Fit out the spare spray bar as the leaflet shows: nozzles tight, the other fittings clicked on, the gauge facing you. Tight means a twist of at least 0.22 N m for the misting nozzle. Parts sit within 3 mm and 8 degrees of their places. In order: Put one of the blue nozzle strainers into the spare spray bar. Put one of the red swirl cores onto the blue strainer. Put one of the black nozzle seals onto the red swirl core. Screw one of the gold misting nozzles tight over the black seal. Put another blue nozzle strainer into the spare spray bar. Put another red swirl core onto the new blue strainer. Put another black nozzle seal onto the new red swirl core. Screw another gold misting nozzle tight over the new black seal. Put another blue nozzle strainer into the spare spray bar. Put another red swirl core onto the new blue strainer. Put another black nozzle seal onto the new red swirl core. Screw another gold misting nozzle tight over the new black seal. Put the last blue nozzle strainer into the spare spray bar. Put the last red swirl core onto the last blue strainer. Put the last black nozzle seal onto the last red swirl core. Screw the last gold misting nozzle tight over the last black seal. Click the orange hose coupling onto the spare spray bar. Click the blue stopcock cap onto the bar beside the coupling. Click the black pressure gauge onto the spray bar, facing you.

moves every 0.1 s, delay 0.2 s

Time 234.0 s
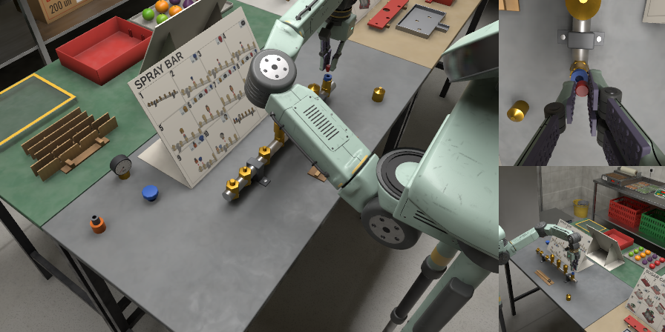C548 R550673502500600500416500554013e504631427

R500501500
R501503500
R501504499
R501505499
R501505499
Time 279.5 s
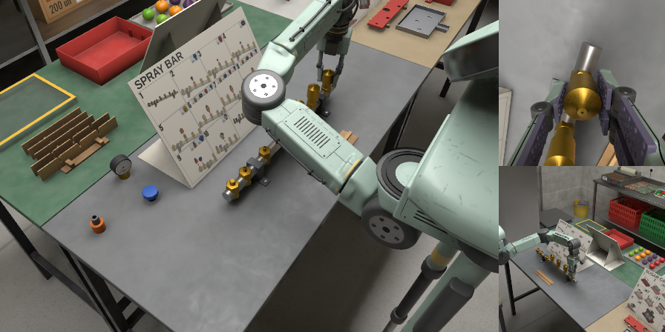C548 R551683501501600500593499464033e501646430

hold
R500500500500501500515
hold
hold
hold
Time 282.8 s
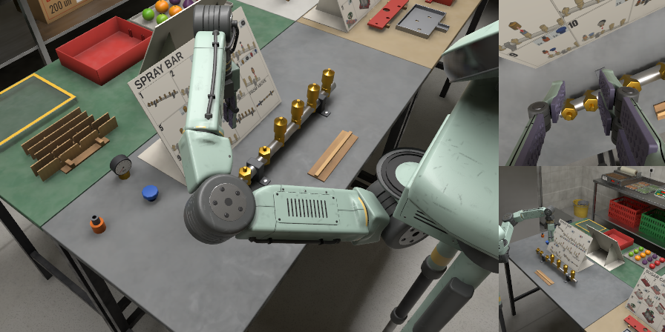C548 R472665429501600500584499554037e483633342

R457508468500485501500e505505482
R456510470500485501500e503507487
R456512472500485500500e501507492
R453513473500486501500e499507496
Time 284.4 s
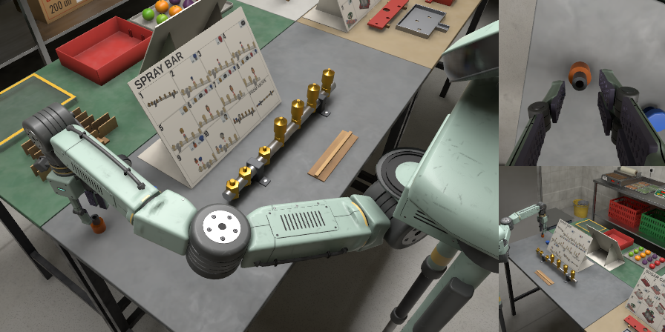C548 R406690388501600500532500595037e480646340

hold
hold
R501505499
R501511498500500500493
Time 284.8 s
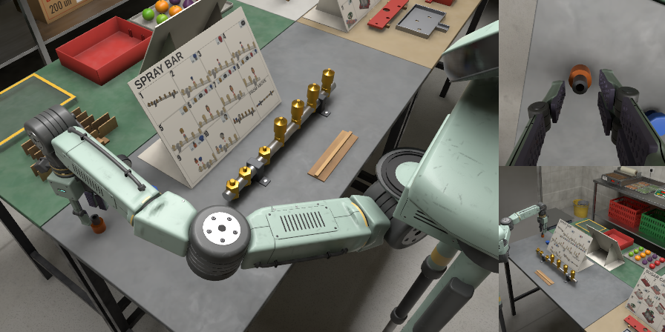C548 R406690388500600500531500595037e480646339

R501514497
R501512499
R501507500
hold
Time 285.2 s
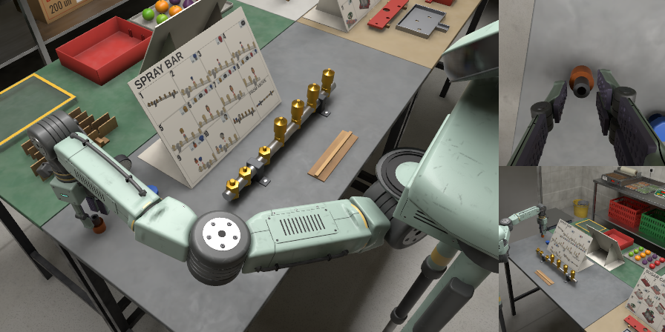C548 R406694387500600500531500595030e481648338

hold
R500500500500500500480
R499500500
hold
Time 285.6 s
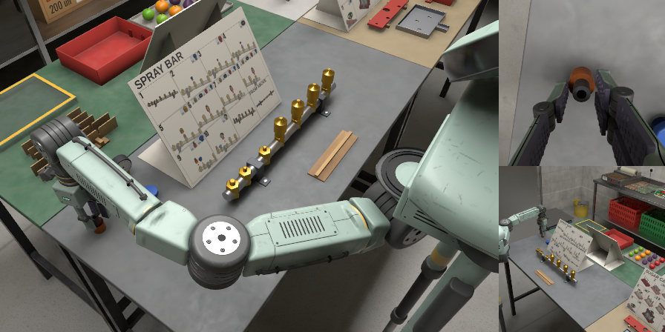C548 R407696387500600500532500595029e481649337

hold
hold
hold
hold
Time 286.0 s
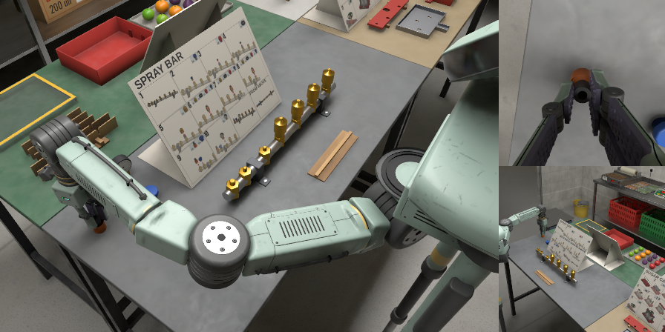C548 R406696387500600500532500595016e481649338

hold
hold
hold
R501492501
R504483501
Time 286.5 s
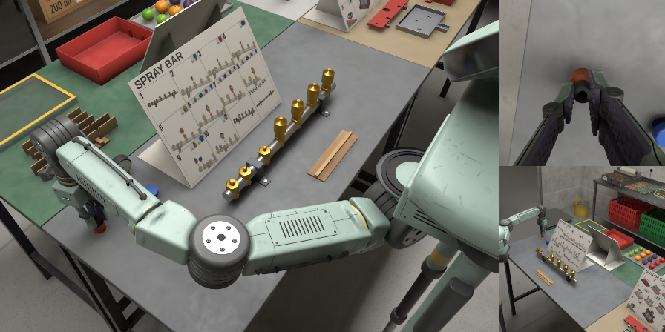C548 R406696387500600500532500595016e481649338

R516478504500501500500e506486492
R528479507e510485484
R538480511500501500500
R545481513500502499500
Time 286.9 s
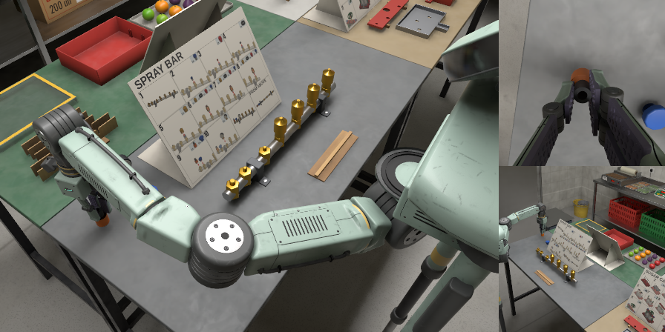C548 R413688389499600500532500595016e483644334

R549482513500502499500
R549483512501502499500e511491483
R549484513e511488486
R550485515500502498500e510488490
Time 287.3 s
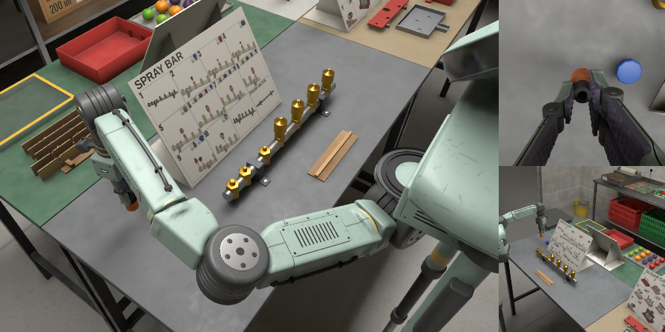C548 R432680394499600500535500594016e488640325

R549486515500502498500e508490493
R548486514500502499500e507491494
R549485513500502499500e507490495
R549487513500502499500e506490497
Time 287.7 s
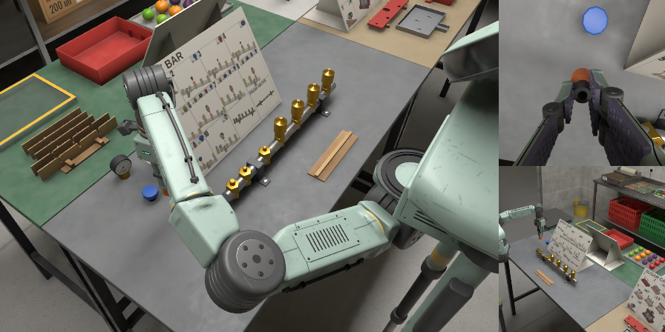C548 R453674400499600500537500593016e492635321

R550489513500502499500e505490498
R549491513500502499500e504490500
R542494511e503492501
R533497508e502494501
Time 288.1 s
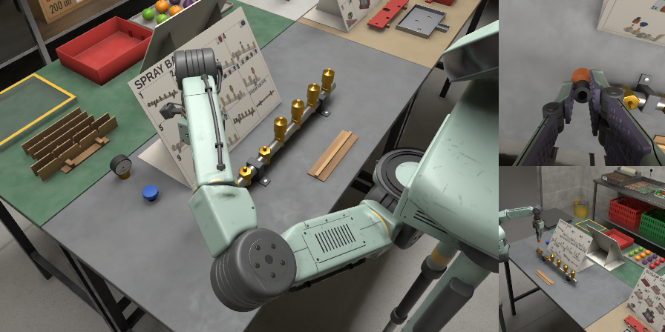C548 R474669405498600500540501592016e495631320

R520504505e501498500
R509509503e499503499
R503508502e499504499
R501503501500501499500e499502499
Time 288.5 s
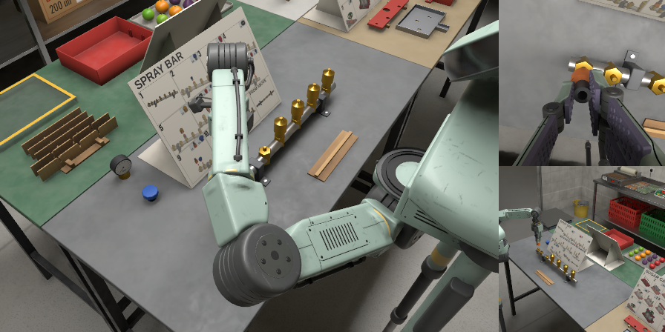C548 R484670408499600500540501592016e495630320

hold
hold
hold
R499502500
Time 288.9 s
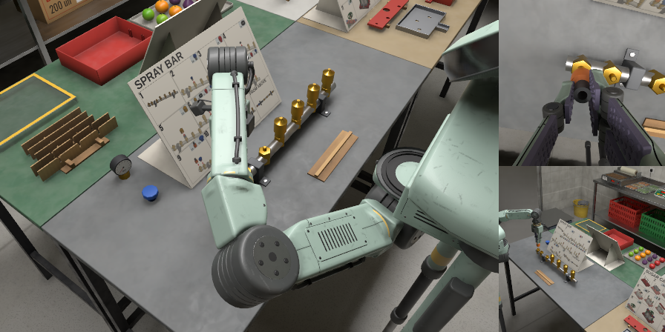C548 R484671408500600500541500591016e495630320

R499504499
R500505499
R500505499
R500506499
R500506500
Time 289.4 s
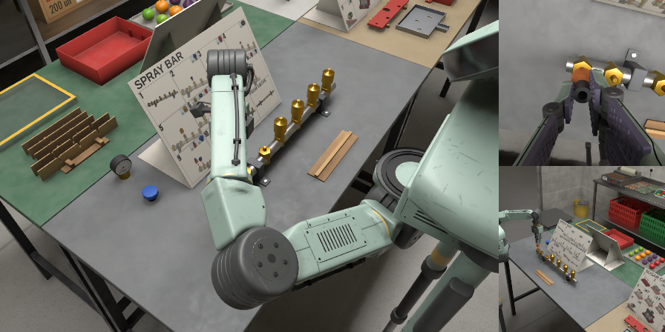C548 R484673408500600500541500591016e495631320

R500505500
R500505500
R500505500
R500505500
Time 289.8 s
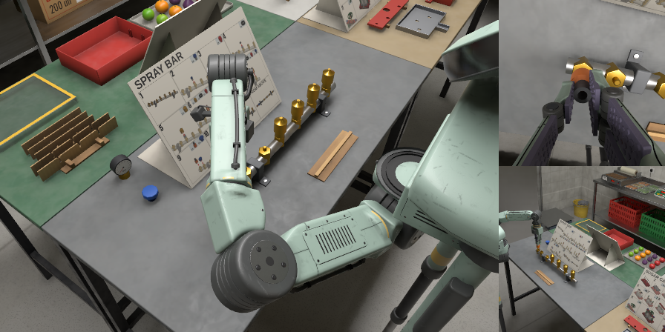C548 R484675407500600500541500591016e494633320

R500505500
R500505500
R500505500
R500506500
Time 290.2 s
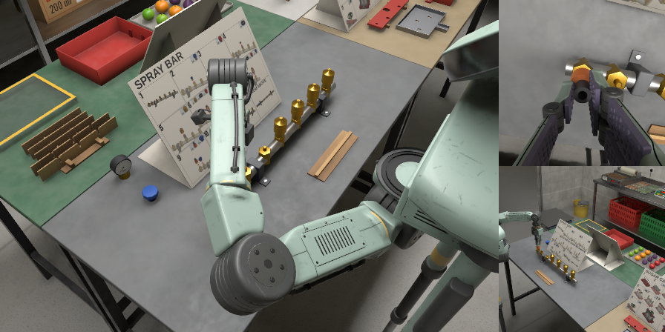C548 R484677407500600500541500591016e494634319

R500507500
R500508500
R500509500
R500510500
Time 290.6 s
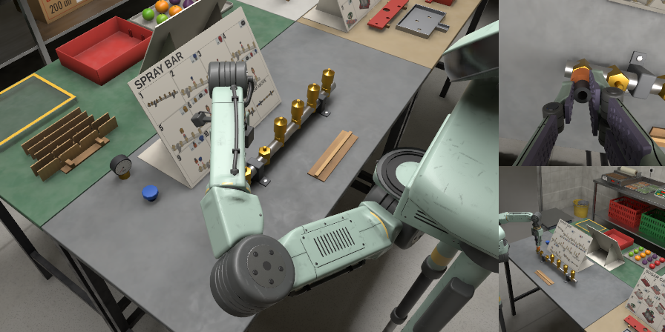C548 R484678407500600500541500591016e494635319

R500511500
R500511500
R500513500
R499501501500500500500
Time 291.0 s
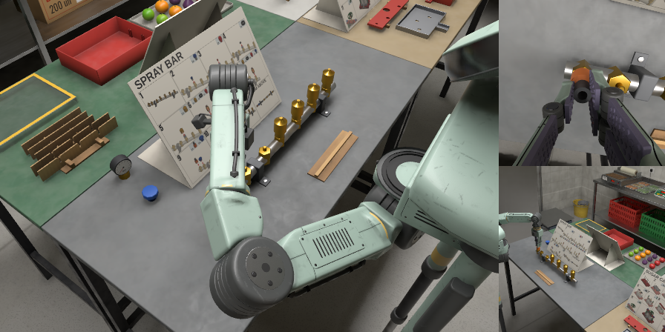C548 R484680407500600500541500591016e493635319

hold
hold
hold
hold
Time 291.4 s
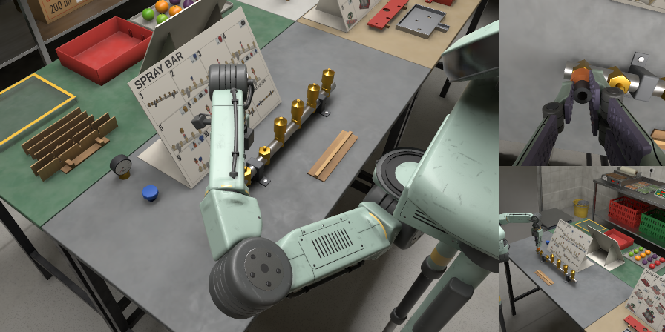C548 R484680407500600500541500591016e493636319

hold
R499499500
R500498500
R500497500
R500500500500500500500
R500499500
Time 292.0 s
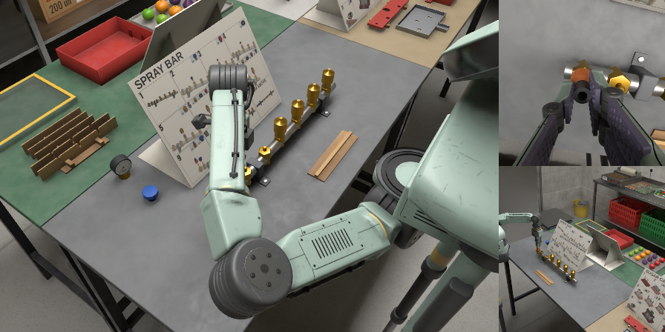C548 R484680407500600500541500591016e493636319

hold
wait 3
R499499500500500500515
R499498500
hold
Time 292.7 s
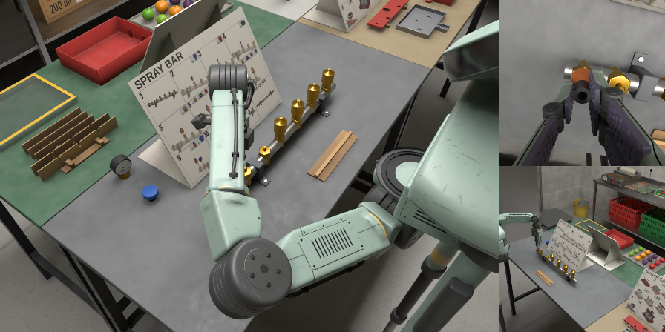C548 R484680407500600500541500591018e493636319

hold
R500500500500500500526
R500493500
R497483500
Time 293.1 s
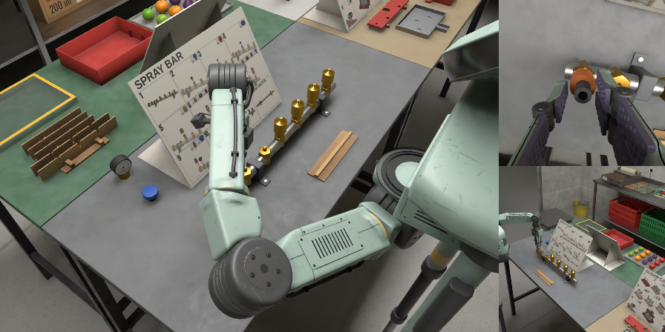C548 R483679407500600500541500591034e493636319

R486480499500501500500
R472482499e498495506
R458488498500501500500e496498508
R448494496500502500500e493502510
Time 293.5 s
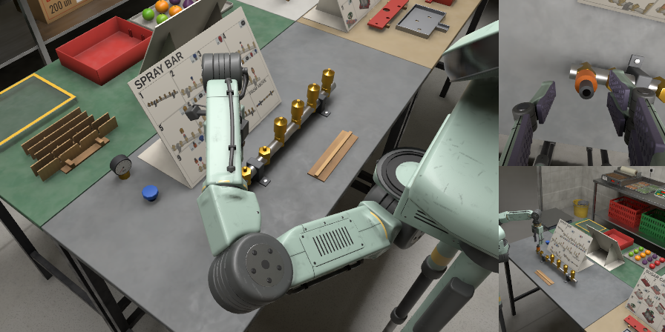C548 R477672407500600500542500591057e493634321

R445502497e490506512
R444509499500502501500e488508515
R447518503500502501500e487511517
R450526506500502501500e486514519
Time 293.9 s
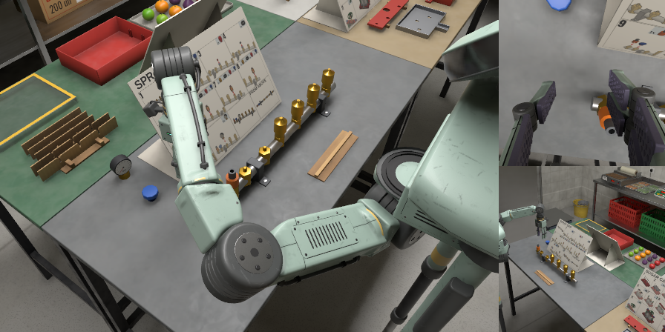C548 R455672406501600500544499590057e489636326

R457533508500502501500
R464538508
R474536506500501502500
R485530503e495513504
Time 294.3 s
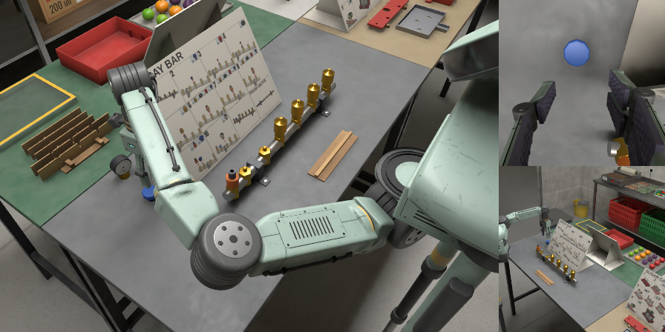C548 R436685409501600500546499589057e483643335

R493519501500501501500
R498507501500501501500
hold
R500500500
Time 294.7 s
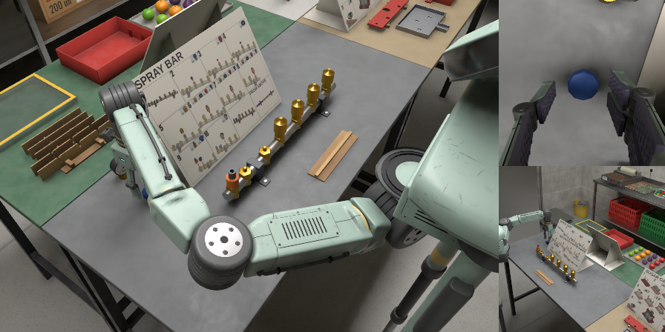C548 R432693410500600500547500588057e481647336

hold
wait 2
R500501501
hold
R500501500
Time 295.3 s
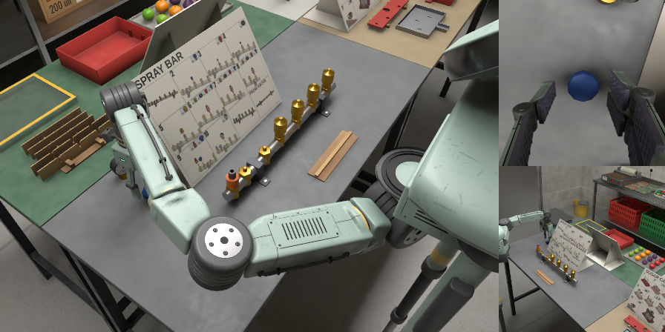C548 R432693410500600500547500588057e481647336

hold
hold
R504506500
R507512499500499500493
R506516499
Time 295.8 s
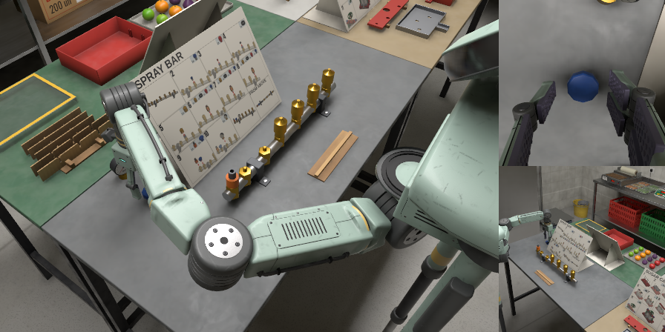C548 R432694410500600500548500588057e481648335

R503516500
R501511500
hold
hold
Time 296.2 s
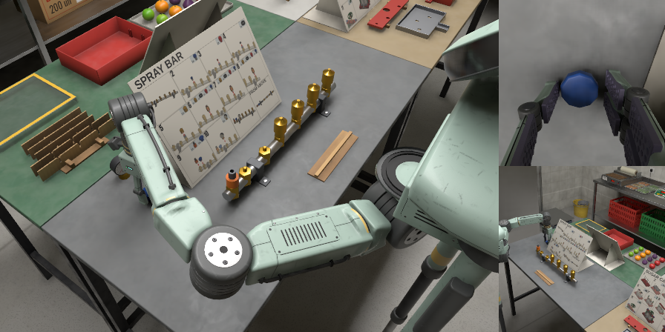C548 R434700410500600500547500588050e482652334

R500499500500500500479
R500500501
hold
R500501500
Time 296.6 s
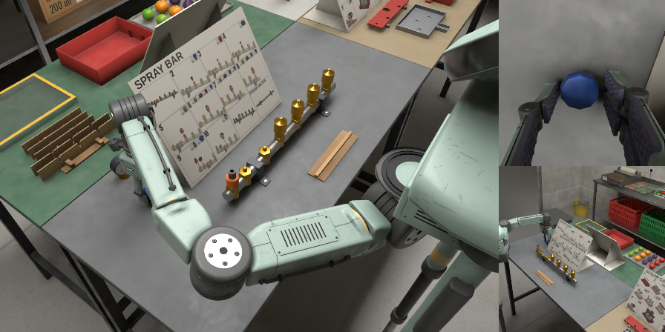C548 R434700410500600500547500588044e481652334

hold
hold
hold
hold
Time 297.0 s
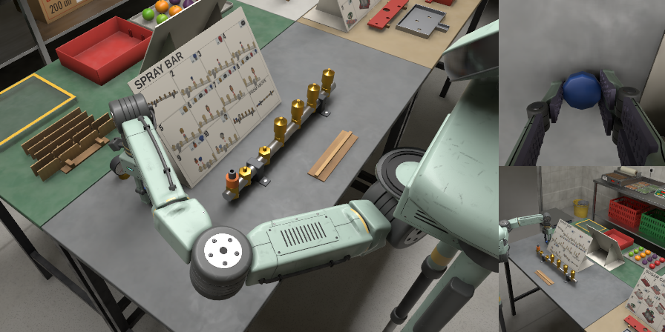C548 R434700410500600500547500588038e481652334

hold
hold
R502490499e501491500
R506478498500498500500e503484499
R516468497500492500500
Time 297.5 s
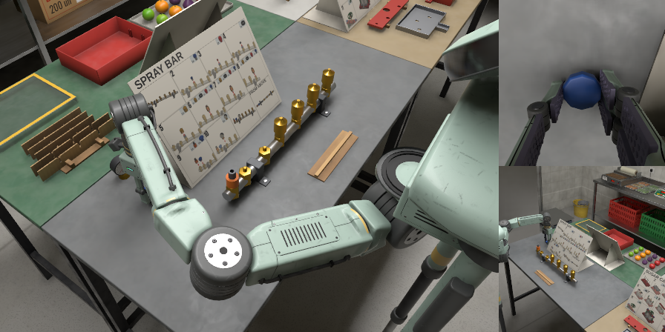C548 R434700410500600500547500588037e482650334

R526466496500487500500
R533466497500484499500
R536469498500482499500e511478489
R536473500500481499500
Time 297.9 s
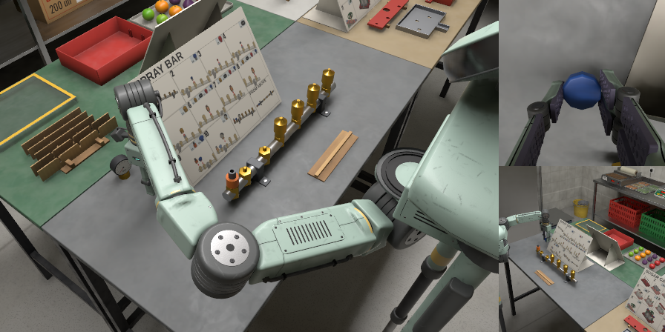C548 R442687408499600500534500594037e485643330

R536476501500481499500
R536479501500482499500
R536483502500482499500e511481494
R536487504500481499500
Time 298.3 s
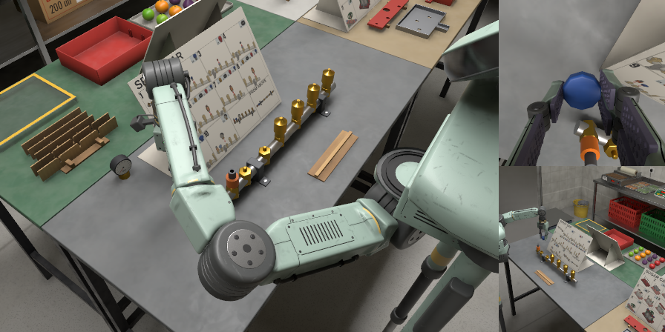C548 R458676408499600500507500600037e490635326

R537489507500481499500
R541493511500481499500e508482501
R544497514500482499500
R543503516500484499500e497496509
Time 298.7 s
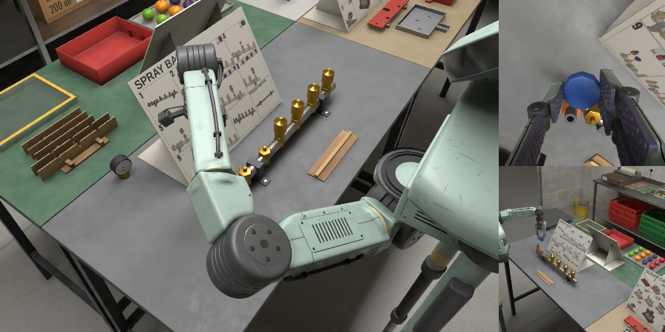C548 R474670411499600500480500598037e494627325

R539507516500486499500e492503511
R524513511500491499500e494503507
R510514505501496499500
R502510500
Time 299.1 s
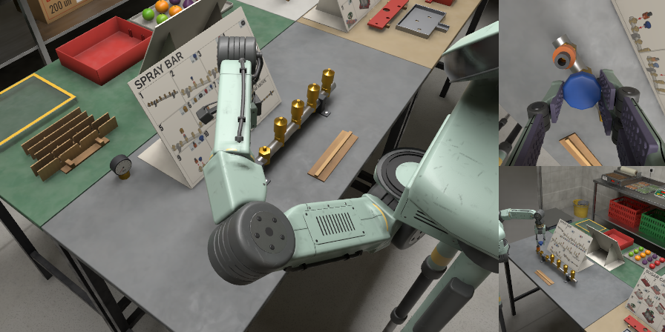C548 R490672417499600499459500591037e493625328

hold
hold
hold
R500501501
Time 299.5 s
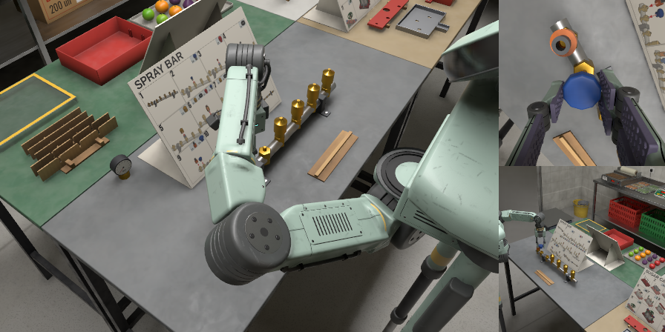C548 R492675417500600500457500590037e492626327

R500504501
R499505501
R499505501
R500506502
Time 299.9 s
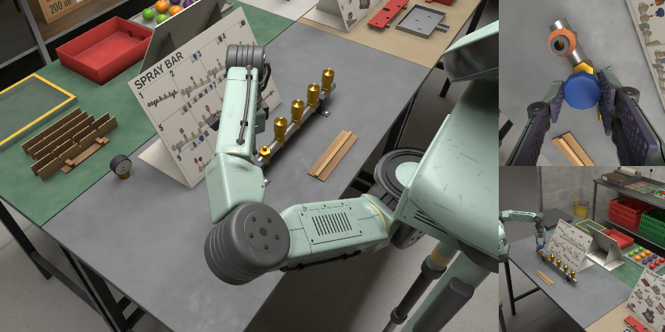C548 R492676417500600500457500590037e492627328

R500506501
R500506501
R500506500
R500505500
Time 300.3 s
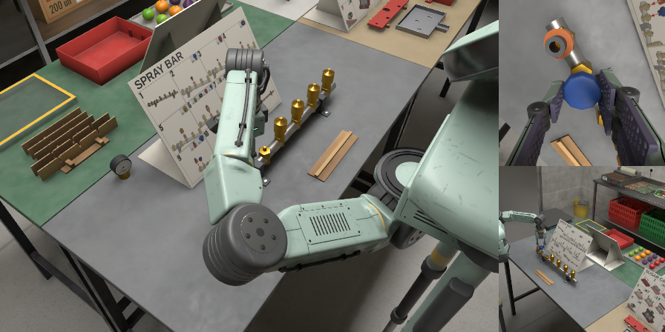C548 R491679418500600500457500590037e491628328

R500505500
R500506500
R500506500
R500505500
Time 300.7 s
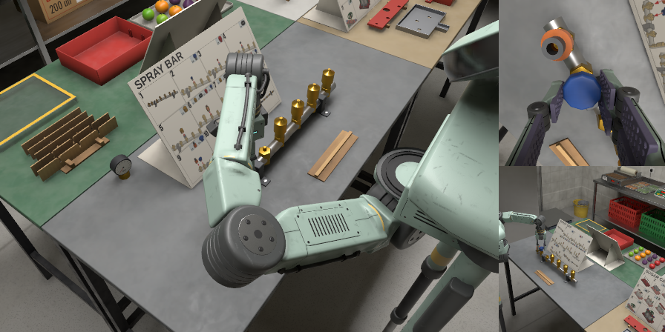C548 R491681418500600500457500590037e491629328

R500506500
R500508500
R500506500
R500505500
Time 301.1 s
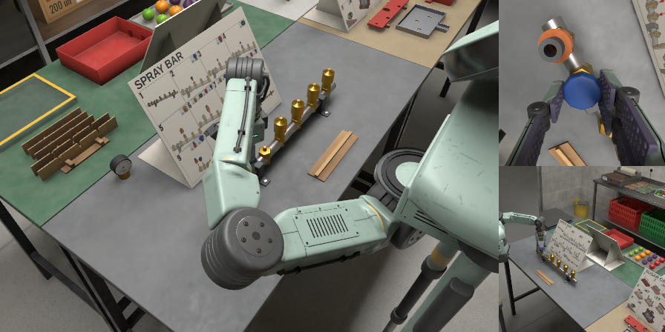C548 R491684418500600500457500590037e490631328

R500507500
R500509501
R500511501
R500512501
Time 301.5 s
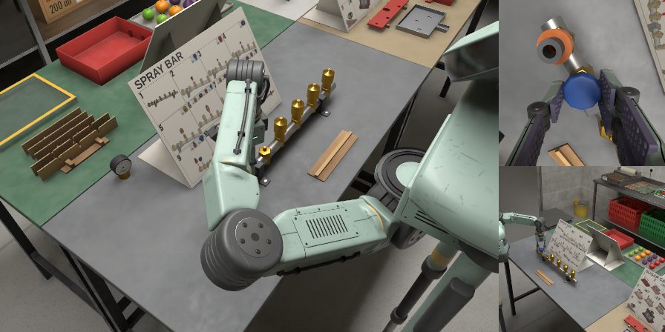C548 R492684418500600500457500590037e490631328

R499501501
hold
hold
hold
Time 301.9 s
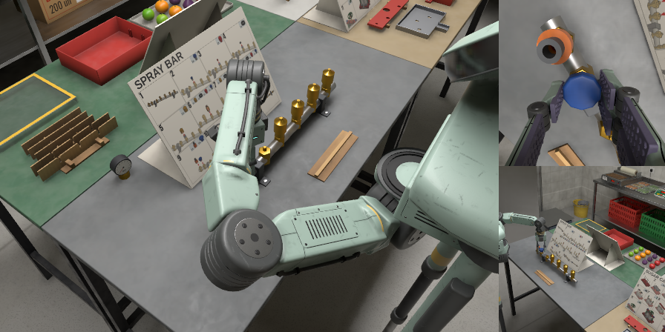C548 R492684418500600500457500590037e490632328

hold
hold
R499499501
hold
R499498501
hold
R500500500
R500499501
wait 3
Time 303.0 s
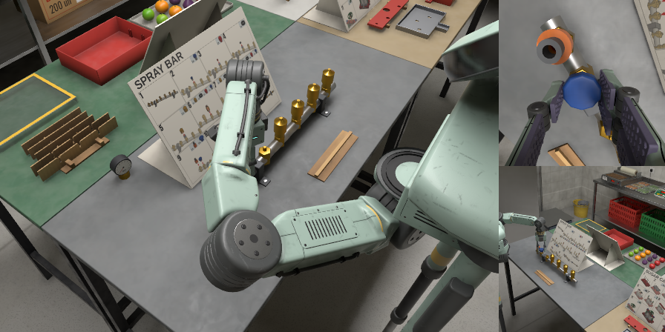C548 R492684418500600500457500590037e490632328

hold
R499499501499500500515
hold
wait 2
R500499500500500500488
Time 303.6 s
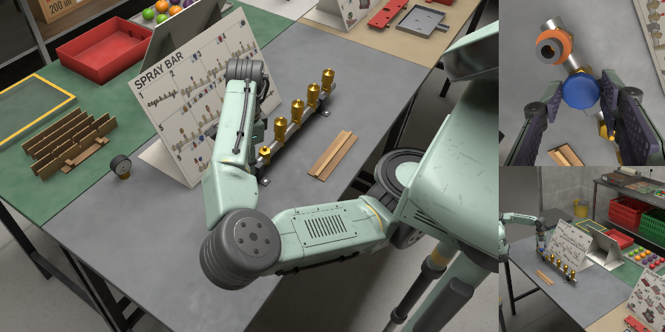C548 R491684418500600500457500590049e490631328

R500491499
R498480499
R491474496500499500500
R482473492500497500500e506492496
